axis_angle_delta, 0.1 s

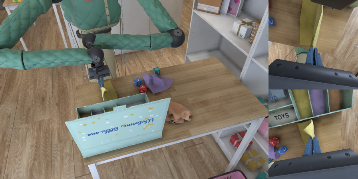R 563 -160 146, 0 0 -100, -15 -99 0, 4. L 428 -148 155, 0 1 -100, -15 -99 -1, 3. Base. Camera 1492 -335 962, -67 28 -68, 42 91 -4

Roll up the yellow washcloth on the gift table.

right position: -0.2 -2.2 -2.2; rotation: -0.60 -0.80 -0.04 0.2; gripper: 0.0
left position: -0.3 -2.3 -2.3; rotation: -0.93 0.14 -0.34 0.2; gripper: 0.0
base: 0.0 0.0 0.0
